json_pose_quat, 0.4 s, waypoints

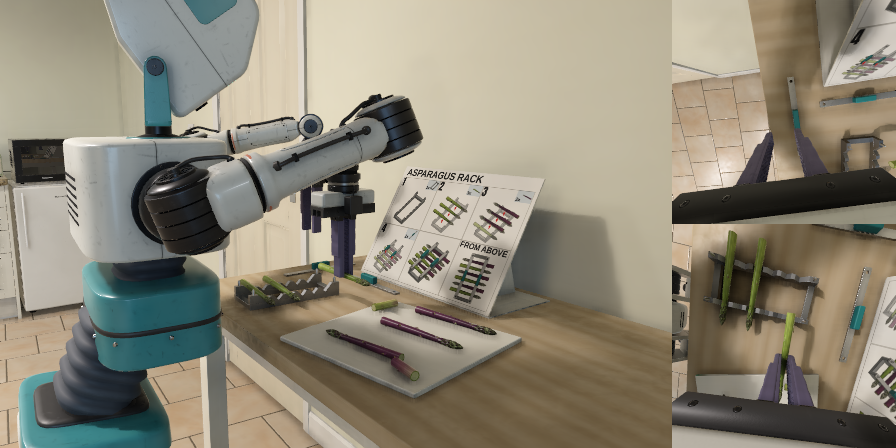R 435 28 77, 0 0 -100, 100 9 0, 11. L 523 341 111, 0 1 -100, 7 -100 -1, 39. Base. Camera -143 -948 376, 49 85 -18, 87 -50 0
{"right": {"position": [0.435, 0.028, 0.077], "rotation": [0.000, 0.675, 0.738, -0.001], "gripper": 0.011}, "left": {"position": [0.523, 0.341, 0.111], "rotation": [0.003, -0.999, -0.033, 0.002], "gripper": 0.039}, "base": [0.000, 0.000, 0.000]}

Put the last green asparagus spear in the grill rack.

{"right": {"position": [0.411, 0.112, 0.072], "rotation": [-0.002, 0.694, 0.720, -0.001], "gripper": 0.008}, "left": {"position": [0.523, 0.340, 0.111]}}
